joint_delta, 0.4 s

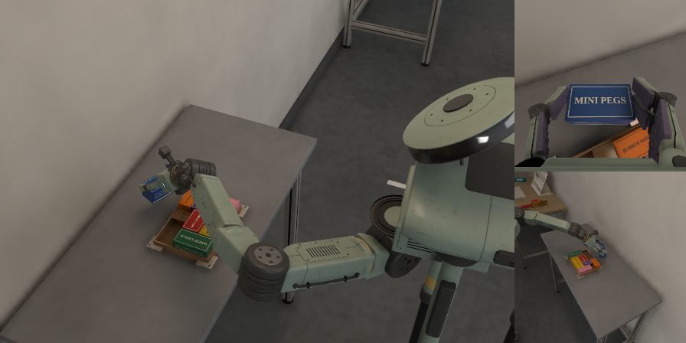R joints -51 107 92 104 102 39 -37, 885 -107 117, 68 -38 -62, -49 -87 0, 87. Torso joints 611. Camera 203 1093 1404, 23 -70 -68, -95 -31 0

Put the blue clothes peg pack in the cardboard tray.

R401497462651671644229494 T501
